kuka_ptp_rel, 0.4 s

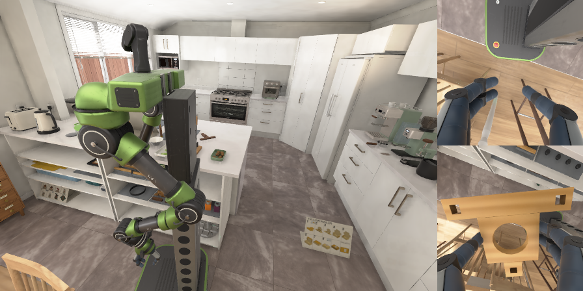R joints 14 20 124 16 -106 165, 534 -305 1115, -1 0 -100, -98 -19 1, 83, tips 0 -50 145, 12 50 146, -12 50 146. L joints -5 -51 116 3 -105 5, 37 219 762, 0 0 -100, -100 0 0, 40, tips 0 29 145, 12 -28 146, -12 -28 146. Torso joints 688. Base. Camera -278 761 1675, 0 -90 -44, -100 -2 4

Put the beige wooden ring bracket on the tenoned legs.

R: PTP_REL {A1 -0.01, A2 -0.02, A3 0.07, A4 -0.01, A5 -0.03, A6 0.01}
R: GRIP(68.4)
L: PTP_REL {A1 0.15, A2 -0.03, A3 0.00, A4 -0.10, A5 0.03, A6 -0.14}
L: GRIP(39.9)
SET_base({forward 72.8, left -40.8, turn_left -8.07})
